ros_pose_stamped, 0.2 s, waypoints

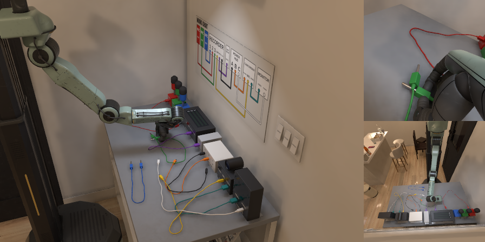R 580 -1 798, -24 -1 -97, 0 100 -1, 2, tips 23 40 128, 25 69 131, 8 54 75, -14 51 68. Base. Camera 211 -1566 1894, 26 81 -52, 95 -32 -1
pose: {position: {x: 0.5803, y: -0.0008, z: 0.7977}, orientation: {x: 0.001, y: -0.993, z: 0.004, w: 0.121}}
gripper: {position: 0.0021}
thumb: {thumb_x: 0.0234, thumb_y: 0.0400, thumb_z: 0.1282}
index: {index_x: 0.0245, index_y: 0.0687, index_z: 0.1309}
middle: {middle_x: 0.0082, middle_y: 0.0539, middle_z: 0.0755}
ring: {ring_x: -0.0137, ring_y: 0.0512, ring_z: 0.0675}
base: {forward: 0.0000, left: 0.0000, turn_left: 0.000}

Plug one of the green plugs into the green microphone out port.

pose: {position: {x: 0.5985, y: 0.0050, z: 0.8009}, orientation: {x: -0.005, y: -0.993, z: 0.000, w: 0.119}}
gripper: {position: 0.0000}
thumb: {thumb_x: 0.0262, thumb_y: 0.0563, thumb_z: 0.1203}
index: {index_x: 0.0269, index_y: 0.0538, index_z: 0.1227}
middle: {middle_x: 0.0082, middle_y: 0.0534, middle_z: 0.0762}
ring: {ring_x: -0.0137, ring_y: 0.0510, ring_z: 0.0675}
base: {forward: -0.0002, left: 0.0000, turn_left: 0.000}
